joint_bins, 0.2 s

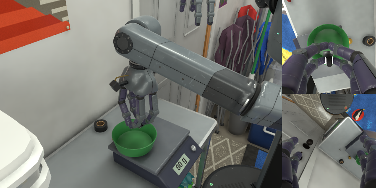R joints -6 138 28 119 -40 80 130, 429 -157 383, 0 0 -100, 0 100 0, 151, tips 22 -87 176, 22 87 176, -22 87 176, -22 -87 176. L joints 67 34 -56 80 -119 104 -25, 698 141 161, 9 6 -99, 50 -87 0, 0, tips 22 5 175, 22 -9 175, -22 -17 175, -22 17 175. Torso joints 755. Camera 780 714 636, -14 -82 -55, -99 17 0

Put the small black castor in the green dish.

128 129 129 128 129 128 129 255 128 128 128 128 128 128 128 128 128 128 128 128 128 130 129 130 129 128 128 0 128 128 128 128 128 128 128 128 128 128 128 128 128
